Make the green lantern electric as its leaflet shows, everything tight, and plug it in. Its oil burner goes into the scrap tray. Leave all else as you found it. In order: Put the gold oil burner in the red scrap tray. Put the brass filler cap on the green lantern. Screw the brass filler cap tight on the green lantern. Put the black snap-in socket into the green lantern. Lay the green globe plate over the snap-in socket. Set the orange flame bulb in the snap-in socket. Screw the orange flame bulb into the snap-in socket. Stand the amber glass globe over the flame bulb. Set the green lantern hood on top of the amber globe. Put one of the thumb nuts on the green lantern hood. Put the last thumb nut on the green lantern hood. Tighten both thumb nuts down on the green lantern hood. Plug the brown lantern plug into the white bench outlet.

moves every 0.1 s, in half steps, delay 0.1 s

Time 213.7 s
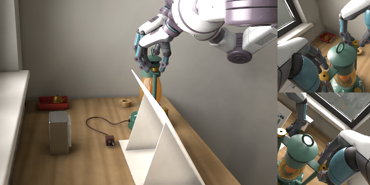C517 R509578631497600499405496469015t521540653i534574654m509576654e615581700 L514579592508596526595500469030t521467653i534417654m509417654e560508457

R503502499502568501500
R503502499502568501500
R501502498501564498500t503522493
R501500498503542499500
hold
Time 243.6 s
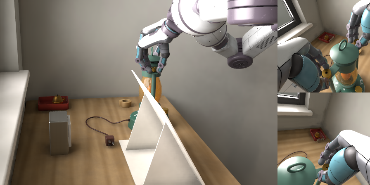C517 R509580629488596476410500543018t521540653i533573653m509583655e614586696 L514580590508596527596500471018t521460653i535417656m509426653e561507455

R499498502497420501500t500493500i500508500m500505499 L509500501497428501500t500506500i499496499m500493501e476508556
R499500502497424501500t500493500i500509501m500506499 L509502501497422501500t500507500i498495498m500491501e471512575
R497496501497426501500i500508501m500503500 L508498506499416502500i499497499m500493501e469510592
R499502502496426499500m500499500e486480510 L510502507497412501500i499500500m500495501e466516607
R498500503496426499500m500497500e472488498 L509502511497406501500i500502500e468524621
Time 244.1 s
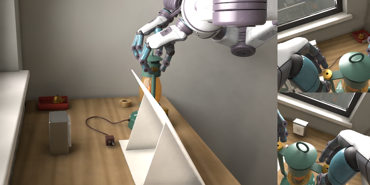C517 R510579629507597475403501476033t521532653i533583654m509588654e620574707 L516579590490596527593499537033t521468653i533413654m509417654e556510469

R498500503497428501500i500501500e462490491 L507502512496404499500e472532626
R496496502497450501500 L506500509496432499500e484524595
L505502503496468499500
R502498497498494499500 L501498498
hold
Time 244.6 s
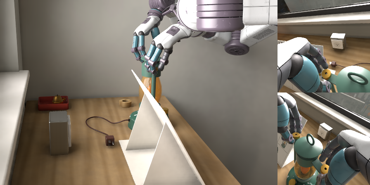C517 R510579630517596478421500439033t521532653i533584654m509585654e613572706 L516580591478596517560500580033t521468653i533415654m509415654e550517491

R501500498500500500500
hold
Rt501501500i501499500m500498500 Lt500498500i500502500m500502500
Rt501505500i501495500m500494500 Lt500494500i500506500m500506500
Rt501508500i500492500m500491500 Lt500491500i500509500m500509500
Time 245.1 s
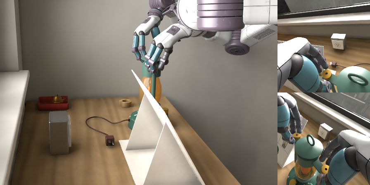C517 R510579630517596478421500439031t521532653i534583654m509584654e613572706 L517579591478596516560500580031t521467653i533416654m509416654e550516492

Rm500494500 Lt500494500m500503500
Rt500502500i499500500m500499500 Lt500499499i500500499
Rt500505498i500501499m500499498 Lt501496499i499501499m500500499
Rt500506498i500500499m500498498 Lt501491497i499504498m500503498
Rt500507498i500497499m500496498 Lt501493498i499504499
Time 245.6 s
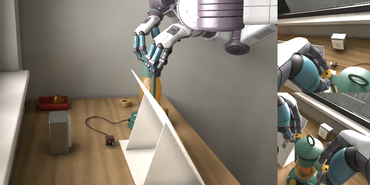C517 R510579630517596478421500438020t522538652i533578654m509579654e613572706 L517579591478596516560500580020t521461652i533420654m509422654e550516492

R500500500500510500500i500498500 L498500499500514500500t501497499i500505499m500502500
R500500500500538500500m499495499 L495502494500550500500t501500500i500504499m500500501e508476438
R501500498500562500500t499502500i500501501m499497500 L492502490500582500500e519466397
R502502497502570501500t499503500 L493500488501594498500t501498500e528470381
R502502497502572501500t499504499i500499500m500496499 L493500493503592499500t500495499i499504499m500501499e532480386
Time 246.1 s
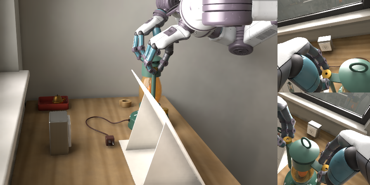C517 R510579630510596474407500464019t522538652i533577654m509579654e618573707 L516580590486596522586501552019t522461652i534420654m509424654e552512482

R501504498500572500500t501505499m500495498e513528487 L493502495503588499500t500494499i499505499e534488397
R502504501500574500500t501506498i500498499m500494497e498536474 L492500497503582499500t500494498i499507498m500502499e532492413
R503502499501578498500t501507498i500498499m500493497 L494500498503576499500t500493498e528492430
R502502497503582499500t500508498 L494502498503568499500t501493498i499508498m500502500e523492448
R501502496503588499500m499492498 L496502499503562499500e518488464
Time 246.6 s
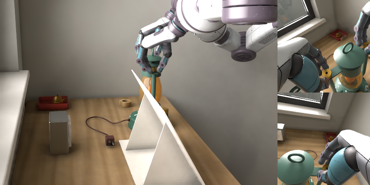C517 R510579630492596472404500528016t522541652i533574653m509580654e620579704 L515580590504597526598500483016t521458652i534419654m509426652e559508460

R501502496503578499500i500499500 L496500502504550498500i499509498
R502502497501546498500m499491497 L497502501504530498500i499510498m500501500
R502502497502516497500i500499500
Rm500490497 Lt502493499
R504502498501500498500 Lm500501500
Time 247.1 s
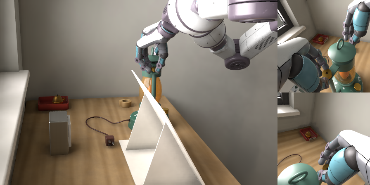C517 R509579629481596479425500566014t522542652i533573653m509580654e610587693 L514580590512596525589500455015t521458652i534420655m509427653e561505455

Lt502492498
Rt499504499m499494498 Lt501495499i499506499
R501502498t500501500m500498500 Lt500499500i500502500
R503502499501490498500t500499500i500501500m500501500 L503502502500494500500t500501500i500500499m500499500
R502504501501456498500 L504502501500474500500i500499500m500498500
